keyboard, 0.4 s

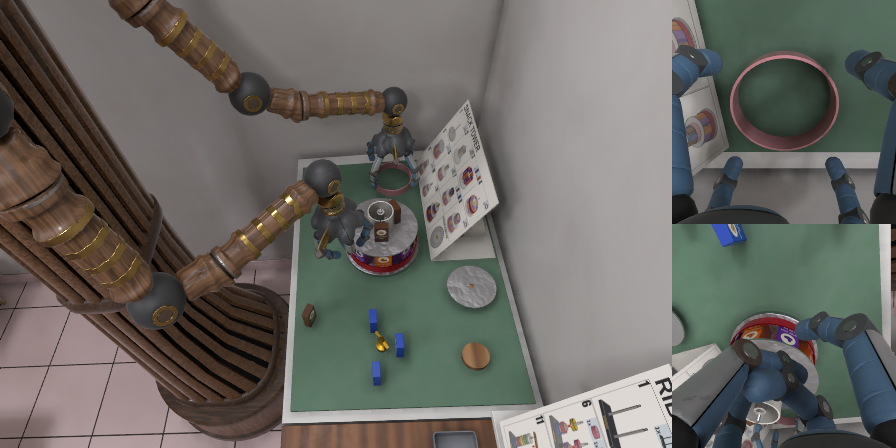R -63 991 670, 11 99 2, -43 3 90, 0, tips 0 19 150, 30 0 179, 0 -24 110, -37 0 179. L 88 1123 1073, 0 100 0, -70 0 -72, 162, tips 0 91 179, 91 0 179, 0 -91 179, -91 0 179. Base. Camera 1195, -7 79 60, 100 9 0

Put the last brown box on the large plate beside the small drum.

R> a29 f15 s27 k1 q9 j1 L> a1
